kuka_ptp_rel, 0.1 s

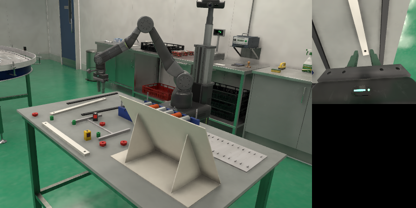R joints 41 45 76 0 59 -43, 433 -409 73, 0 1 -100, 4 -100 -1, 35. Torso joints 456. Base. Camera 1420 1067 569, -69 -66 -31, -71 71 6

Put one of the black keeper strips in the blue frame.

PTP_REL {A1 1.31, A2 2.25, A3 -3.38, A4 -0.01, A5 1.13, A6 -1.30}
